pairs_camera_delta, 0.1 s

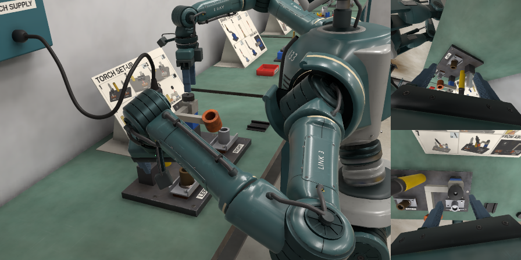R -17 -144 1201, 7 90 43, 20 -43 88, 62. L -50 76 776, 12 49 86, -99 2 13, 89. Base. Camera 1460, -7 -90 -42

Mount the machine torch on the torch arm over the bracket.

R: position x=+5 y=-3 z=-3 rotation rx=-0.6 ry=-7.7 rz=-3.6 | L: position x=+0 y=+0 z=+0
